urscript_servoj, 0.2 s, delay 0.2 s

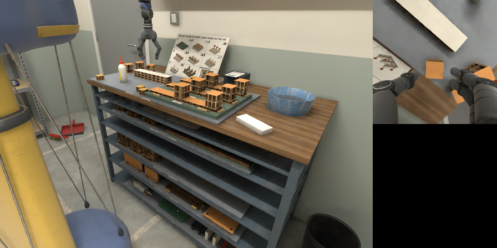R joints 91 17 -113 73 -69 8 43, 894 -76 1007, -2 0 -100, -24 97 1, 70, tips 0 -47 177, 15 46 178, -15 45 178. Torso joints 916. Base. Camera -486 -735 1267, 85 24 -46, 28 -96 1
servoj([1.5937, 0.3008, -1.9754, 1.2736, -1.2008, 0.1453, 0.7546])
rq_move(138)
set_thumb([0.000, -0.047, 0.177])
set_index([0.015, 0.046, 0.178])
set_middle([-0.015, 0.045, 0.178])
set_torso([0.916])
set_base([0.000, 0.000, 0.0000])

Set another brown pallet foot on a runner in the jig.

servoj([1.5825, 0.2999, -1.9758, 1.2720, -1.1870, 0.1268, 0.7580])
rq_move(137)
set_middle([-0.015, 0.046, 0.178])
set_base([0.000, 0.000, 0.0010])
